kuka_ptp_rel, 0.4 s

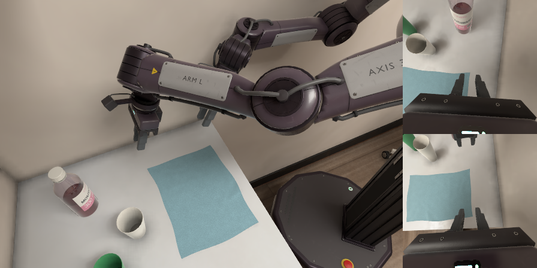R joints 35 -9 -41 68 -47 -64 45, 544 163 905, 31 34 -89, 73 -69 -1, 26. L joints 62 22 -48 41 -68 -55 130, 682 303 904, 23 25 -94, 73 -68 0, 26. Torso joints 800. Camera 330 632 1445, 28 -58 -76, -93 -38 -5

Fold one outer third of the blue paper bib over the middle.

R: PTP_REL {A1 0.01, A2 0.07, A3 -0.13, A4 0.11, A5 -0.13, A6 0.03, A7 0.26}
L: PTP_REL {A1 -0.20, A2 0.04, A3 0.37, A4 0.25, A5 -0.07, A6 -0.31, A7 -0.04}
SET_torso({t1 -36.2})
